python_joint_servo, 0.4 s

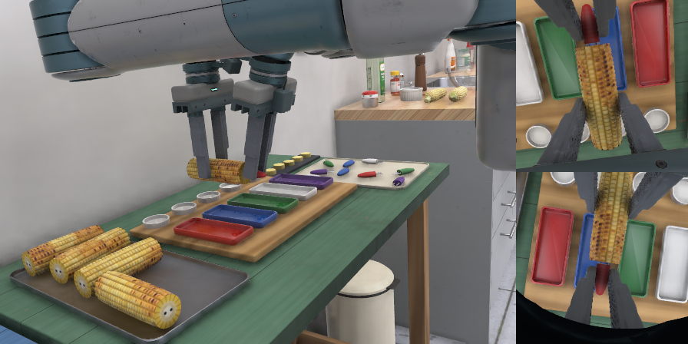R joints 86 18 -86 122 -108 98 -78, 518 -10 112, 28 0 -96, 0 -100 0, 18. L joints 89 14 -88 89 -92 91 -105, 618 -10 109, 1 0 -100, 0 100 0, 44. Torso joints 702. Base. Camera 23 654 321, 57 -78 -25, -82 -57 -10
right.servo_j([1.501, 0.320, -1.508, 2.127, -1.888, 1.706, -1.370])
right.gripper.move(0.018)
left.servo_j([1.557, 0.238, -1.542, 1.558, -1.600, 1.589, -1.825])
left.gripper.move(0.044)
torso.move(0.702)
base.move(0.000, 0.000, 0.000)

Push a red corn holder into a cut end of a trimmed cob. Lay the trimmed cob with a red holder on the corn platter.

right.servo_j([1.503, 0.324, -1.509, 2.125, -1.904, 1.704, -1.370])
right.gripper.move(0.000)
left.servo_j([1.556, 0.237, -1.540, 1.559, -1.589, 1.593, -1.825])
left.gripper.move(0.034)
